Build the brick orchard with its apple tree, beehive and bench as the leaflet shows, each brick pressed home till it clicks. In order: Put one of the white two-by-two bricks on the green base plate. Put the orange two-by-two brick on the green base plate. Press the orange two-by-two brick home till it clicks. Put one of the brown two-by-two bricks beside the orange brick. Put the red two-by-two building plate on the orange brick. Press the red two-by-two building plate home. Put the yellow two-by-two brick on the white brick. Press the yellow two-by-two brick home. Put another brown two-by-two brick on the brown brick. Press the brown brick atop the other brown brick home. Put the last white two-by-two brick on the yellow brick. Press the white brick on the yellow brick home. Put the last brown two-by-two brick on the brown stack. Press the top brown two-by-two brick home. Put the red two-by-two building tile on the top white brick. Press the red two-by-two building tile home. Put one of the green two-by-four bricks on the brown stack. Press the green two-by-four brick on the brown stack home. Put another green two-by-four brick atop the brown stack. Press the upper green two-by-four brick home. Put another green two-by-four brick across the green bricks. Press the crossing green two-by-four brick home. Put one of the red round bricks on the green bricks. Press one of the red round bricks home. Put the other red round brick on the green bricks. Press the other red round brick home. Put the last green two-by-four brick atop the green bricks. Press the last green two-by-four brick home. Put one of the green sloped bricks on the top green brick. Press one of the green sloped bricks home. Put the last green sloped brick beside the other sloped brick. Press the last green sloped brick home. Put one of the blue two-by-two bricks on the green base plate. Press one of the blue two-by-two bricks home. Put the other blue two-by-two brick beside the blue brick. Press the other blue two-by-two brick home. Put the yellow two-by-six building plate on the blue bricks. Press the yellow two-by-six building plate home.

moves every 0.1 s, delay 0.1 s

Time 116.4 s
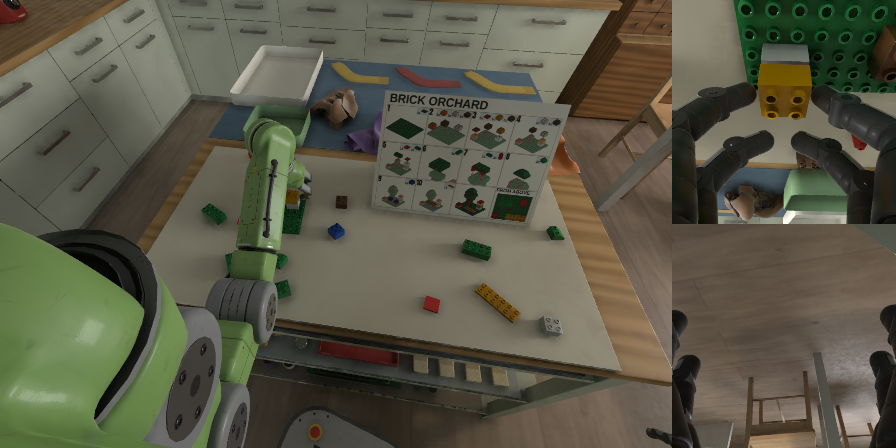C552 R649672241520598494528500596126t518426647i518574647m482574647r482426647e567638226 L471648395503591540400500508039t518527647i518472647m482481644r482518644e463617297 E524552

L499498499m500495502r500506502
L499493499m500497501
L500488499t500497500i500503500m500501501r500499501
L500485499499499500500t500495500i500505500m500504500r500495500
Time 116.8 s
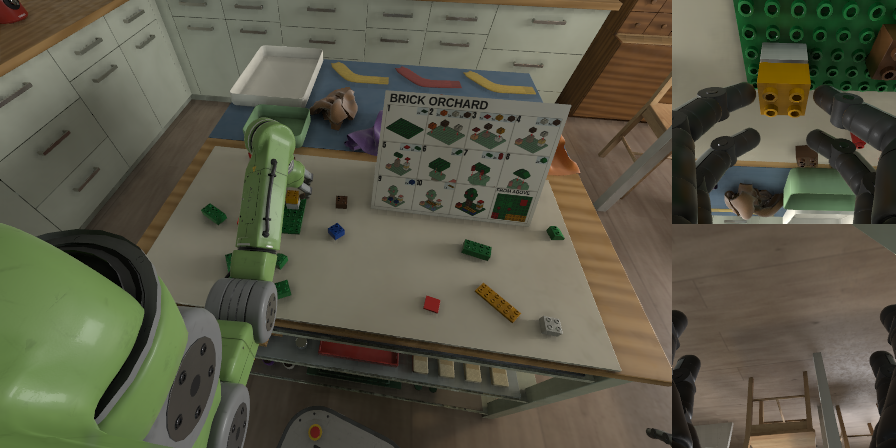C552 R649672241520598494528500596126t518426647i518574647m482574647r482426647e567638226 L471646394503591541400500508038t518527647i518473647m482474646r482526647e463616298 E524552

L500486499t500495500i500505500m500505500
L499490499t500495500i500505500m500505500r500495500
L499497499t500495500i500505500m500505500r500496500
Lt500497499i500504499m500504499r500496499
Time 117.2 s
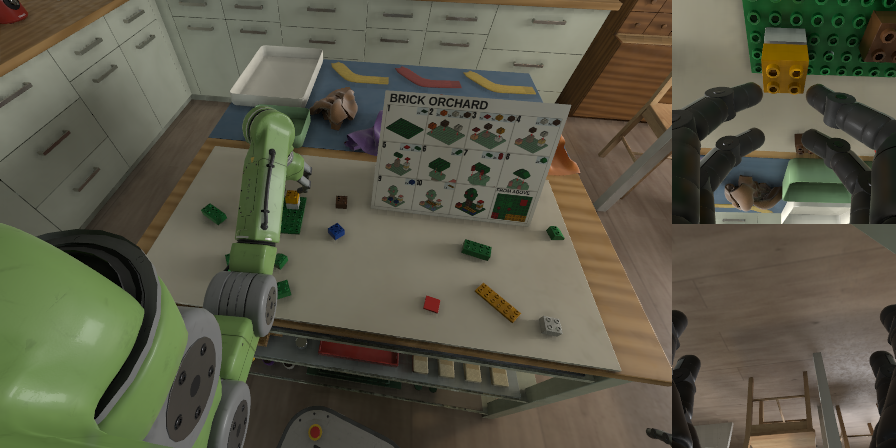C552 R649672241520598494528500596126t518426647i518574647m482574647r482426647e567638226 L471641394502592540400500507026t518521647i518479647m482479646r482521647e463614299 E524552

Lt500494498i500509497m500509497r500490497
Lt500496500i500504500m500504500r500496500
Lr500497501
Lt500498502i500501502m500501502r500499502
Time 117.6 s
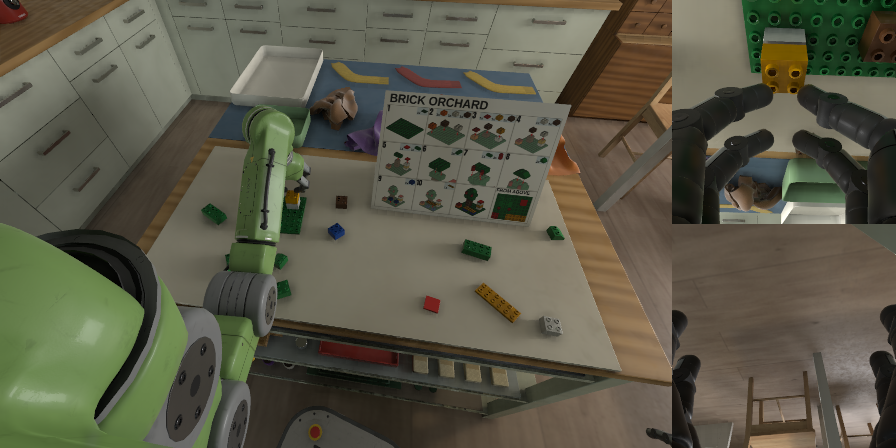C552 R649672241520598494528500596126t518426647i518574647m482574647r482426647e567638226 L471642394502592540400500507014t518515646i518485645m482486645r482514645e463614299 E524552

Lt500496501i500503501m500503501r500497501
Lt500495500i500505500m500504500r500495500
Lt500494500i500506500m500505500r500494500
Lt500494500i500506500m500505500r500494500
